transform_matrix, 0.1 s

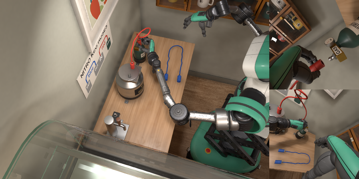R 479 -91 424, 0 0 -100, 100 0 0, 96, tips 15 -12 123, 21 106 124, 4 106 125, -13 107 122, -28 104 102. L 775 17 257, 100 -3 -3, 3 100 -2, 18, tips 15 -30 124, 24 -62 125, 6 -62 125, -10 -43 56, -22 -42 51. Base. Camera 190 835 1441, 31 -38 -87, -83 -56 -5
right matrix: 0.000 1.000 -0.001 0.479 1.000 0.000 -0.001 -0.091 -0.001 -0.001 -1.000 0.424; gripper: 0.096; thumb: 0.015 -0.012 0.123; index: 0.021 0.106 0.124; middle: 0.004 0.106 0.125; ring: -0.013 0.107 0.122; little: -0.028 0.104 0.102
left matrix: -0.035 0.030 0.999 0.775 -0.019 0.999 -0.031 0.017 -0.999 -0.020 -0.035 0.257; gripper: 0.018; thumb: 0.015 -0.030 0.124; index: 0.024 -0.062 0.125; middle: 0.006 -0.062 0.125; ring: -0.010 -0.043 0.056; little: -0.022 -0.042 0.051
base: 0.000 0.000 0.000

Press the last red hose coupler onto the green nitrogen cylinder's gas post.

right matrix: 0.000 1.000 -0.001 0.479 1.000 0.000 0.000 -0.090 0.000 -0.001 -1.000 0.424
left matrix: -0.004 0.065 0.998 0.799 -0.005 0.998 -0.065 0.008 -1.000 -0.005 -0.003 0.252; gripper: 0.003; thumb: 0.020 -0.068 0.105; index: 0.021 -0.043 0.117; middle: 0.005 -0.043 0.116; ring: -0.011 -0.042 0.056
